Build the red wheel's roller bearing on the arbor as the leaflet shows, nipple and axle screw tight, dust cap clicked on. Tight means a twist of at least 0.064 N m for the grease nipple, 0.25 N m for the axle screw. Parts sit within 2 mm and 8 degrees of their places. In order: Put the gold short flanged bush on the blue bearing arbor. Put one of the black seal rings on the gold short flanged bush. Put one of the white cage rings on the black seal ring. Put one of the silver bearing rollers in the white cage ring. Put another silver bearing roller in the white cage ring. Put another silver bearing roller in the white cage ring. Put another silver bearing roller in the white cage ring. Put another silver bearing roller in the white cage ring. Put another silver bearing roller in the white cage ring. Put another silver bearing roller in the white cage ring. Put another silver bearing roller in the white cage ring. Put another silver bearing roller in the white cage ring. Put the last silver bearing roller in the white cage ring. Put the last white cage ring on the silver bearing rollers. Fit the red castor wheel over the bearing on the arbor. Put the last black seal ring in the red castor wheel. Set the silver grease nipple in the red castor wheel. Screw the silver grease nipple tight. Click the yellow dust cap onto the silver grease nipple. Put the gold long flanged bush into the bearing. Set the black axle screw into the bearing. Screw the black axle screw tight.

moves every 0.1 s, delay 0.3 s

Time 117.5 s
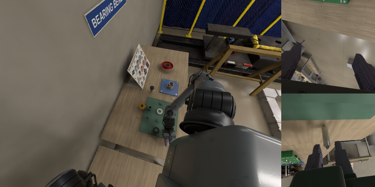C560 R557713249503571429600500504014e594611334 L475632189533576444552535578094e428532172 E434560

R500496501501499501500
R500488501501498501500
R503482513504493503500
R508480533510483507500
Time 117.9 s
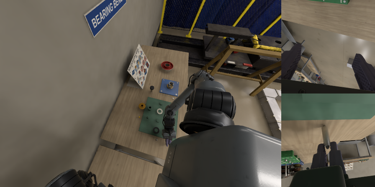C560 R558712249503571430600501505010e595611335 L475632189533576444552535578094e428532172 E434560

R511481551512477509500
R512484559511476507500
R513487560510476505500
R514489561509477504500
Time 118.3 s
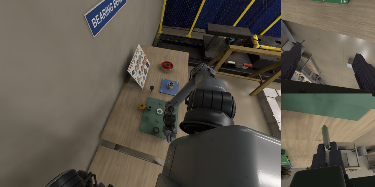C560 R558702271513581443594508532010e589597349 L472630194534576445551535579094e425531177 E434560

R514490561508477503500
R514490562508477502500
R514491562507477501500
R514492562506477500500
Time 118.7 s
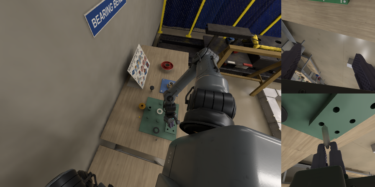C560 R563698295523588459579508561010e584581356 L472631194534576445551535579094e425531177 E434560

R514492562505477498500
R514492563505477497500
R513492562504477497500
R514493562504476495500
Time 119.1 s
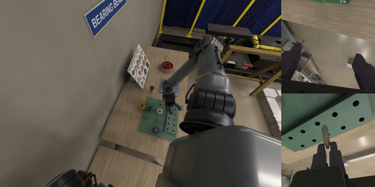C560 R573695317534591477553501585010e586570353 L475632189533576444552535578094e428532172 E434560

R514494563503476494500
R513494563503477493500
R514494563502477492500
R514496562501476490500
